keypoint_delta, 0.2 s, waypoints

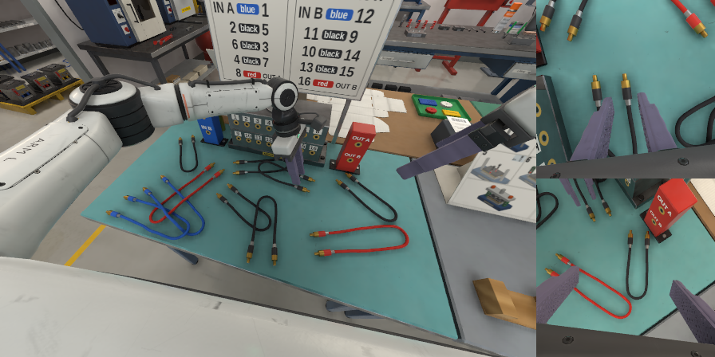R 315 252 250, -18 94 29, 85 0 53, 128. L 96 442 358, 27 96 -12, -41 0 -91, 34. Base. Head 10 52. Camera 1358, 0 79 62, 100 0 0

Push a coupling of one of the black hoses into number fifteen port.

R500500500 L501501500 B500500500 E500500
